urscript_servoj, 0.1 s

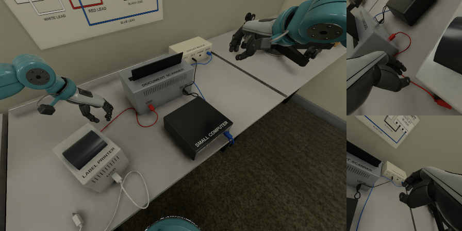R joints 109 55 -80 119 57 -71 58, 585 -195 268, 26 5 -96, 95 17 26, 22, tips 16 51 119, 21 89 125, 5 88 126. L joints 97 64 -92 108 89 -63 -12, 493 283 78, -16 23 -96, -56 78 28, 22, tips 18 -51 120, 21 -88 126, 4 -88 125. Torso joints 199. Base. Head 0 52. Camera 191 0 494, 62 0 -79, 0 -100 0
servoj([1.9028, 0.9618, -1.4021, 2.0715, 0.9911, -1.2309, 1.0194]) # right
rq_move(197) # right
set_thumb([0.016, 0.051, 0.119]) # right
set_index([0.021, 0.089, 0.125]) # right
set_middle([0.005, 0.088, 0.126]) # right
servoj([1.6968, 1.1193, -1.6073, 1.8774, 1.5604, -1.1019, -0.2141]) # left
rq_move(196) # left
set_thumb([0.018, -0.051, 0.120]) # left
set_index([0.021, -0.088, 0.126]) # left
set_middle([0.004, -0.088, 0.125]) # left
set_torso([0.199])
set_base([0.000, 0.000, 0.0000])
set_head([0.0006, 0.9083])

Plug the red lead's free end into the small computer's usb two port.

servoj([1.6851, 1.1172, -1.6109, 1.8735, 1.5523, -1.0903, -0.2155]) # left
